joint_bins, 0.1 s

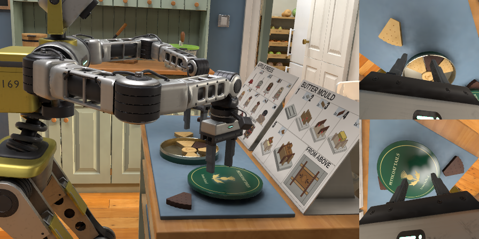R joints 88 47 -89 94 -91 90 -82, 478 -225 91, 0 0 -100, -77 -64 0, 60. L joints 93 38 -99 98 -88 82 -80, 460 153 75, 0 0 -100, 66 -76 0, 60. Torso joints 354. Base. Camera 274 -1185 471, 10 96 -26, 100 -9 5

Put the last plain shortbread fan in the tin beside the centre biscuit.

128 128 128 128 128 128 128 139 127 140 128 133 126 127 112 139 128 128 128 128
